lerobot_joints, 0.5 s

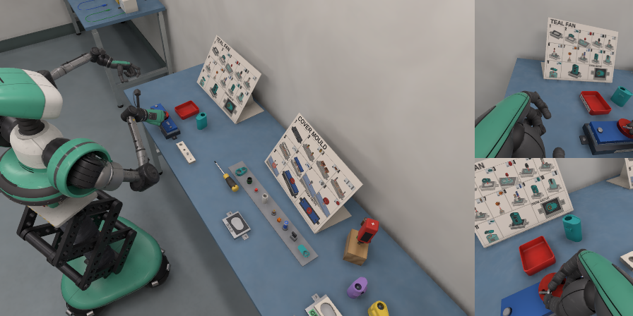R joints 42 9 -53 93 -12 -83 132, 596 14 79, 59 45 -67, 49 -86 -15, 0, tips 15 36 124, 16 58 125, 7 44 70, -10 41 62, -22 39 56. L joints 81 37 -75 33 136 -65 -22, 666 251 142, -20 -70 -68, -96 27 0, 30, tips 16 -16 107, 16 -78 108, 6 -43 74, -10 -40 66, -22 -39 59. Torso joints 255. Base. Camera -232 -983 1237, 54 34 -77, 55 -84 1
{"right_j1.pos": 41.7, "right_j2.pos": 9.4, "right_j3.pos": -52.9, "right_j4.pos": 92.6, "right_j5.pos": -12.2, "right_j6.pos": -83.2, "right_j7.pos": 131.7, "right_grip.pos": 0, "right_thumb_x.pos": 15.0, "right_thumb_y.pos": 36.1, "right_thumb_z.pos": 124.0, "right_index_x.pos": 15.8, "right_index_y.pos": 58.1, "right_index_z.pos": 125.4, "right_middle_x.pos": 6.6, "right_middle_y.pos": 44.0, "right_middle_z.pos": 70.2, "right_ring_x.pos": -9.6, "right_ring_y.pos": 41.0, "right_ring_z.pos": 62.2, "right_little_x.pos": -21.5, "right_little_y.pos": 39.4, "right_little_z.pos": 56.0, "left_j1.pos": 80.7, "left_j2.pos": 36.7, "left_j3.pos": -75.3, "left_j4.pos": 33.2, "left_j5.pos": 135.9, "left_j6.pos": -64.5, "left_j7.pos": -21.6, "left_grip.pos": 31, "left_thumb_x.pos": 16.1, "left_thumb_y.pos": -15.9, "left_thumb_z.pos": 107.2, "left_index_x.pos": 16.3, "left_index_y.pos": -77.8, "left_index_z.pos": 107.8, "left_middle_x.pos": 6.2, "left_middle_y.pos": -43.4, "left_middle_z.pos": 74.0, "left_ring_x.pos": -10.1, "left_ring_y.pos": -39.9, "left_ring_z.pos": 65.9, "left_little_x.pos": -21.6, "left_little_y.pos": -38.9, "left_little_z.pos": 59.3, "t1.pos": 255.4, "forward.pos": 0.0, "left.pos": 0.0, "turn_left.pos": 0.0}

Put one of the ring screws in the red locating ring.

{"right_j1.pos": 49.1, "right_j2.pos": 9.7, "right_j3.pos": -51.6, "right_j4.pos": 88.5, "right_j5.pos": 2.4, "right_j6.pos": -86.7, "right_j7.pos": 109.9, "right_grip.pos": 0, "right_thumb_x.pos": 15.1, "right_thumb_y.pos": 39.2, "right_thumb_z.pos": 123.1, "right_index_x.pos": 16.8, "right_index_y.pos": 55.0, "right_index_z.pos": 124.6, "right_middle_x.pos": 6.6, "right_middle_y.pos": 44.0, "right_middle_z.pos": 70.3, "right_ring_x.pos": -9.7, "right_ring_y.pos": 41.1, "right_ring_z.pos": 62.3, "right_little_x.pos": -21.2, "right_little_y.pos": 39.9, "right_little_z.pos": 55.7, "left_j1.pos": 80.7, "left_j2.pos": 36.7, "left_j3.pos": -75.3, "left_j4.pos": 33.2, "left_j5.pos": 136.0, "left_j6.pos": -64.5, "left_j7.pos": -21.6, "left_grip.pos": 31, "left_thumb_x.pos": 16.1, "left_thumb_y.pos": -15.7, "left_thumb_z.pos": 107.2, "left_index_x.pos": 16.4, "left_index_y.pos": -77.8, "left_index_z.pos": 107.8, "left_middle_x.pos": 6.2, "left_middle_y.pos": -43.4, "left_middle_z.pos": 74.1, "left_ring_x.pos": -10.2, "left_ring_y.pos": -40.0, "left_ring_z.pos": 65.4, "left_little_x.pos": -21.4, "left_little_y.pos": -38.9, "left_little_z.pos": 59.4, "t1.pos": 255.4, "forward.pos": 0.0, "left.pos": 0.0, "turn_left.pos": 0.0}
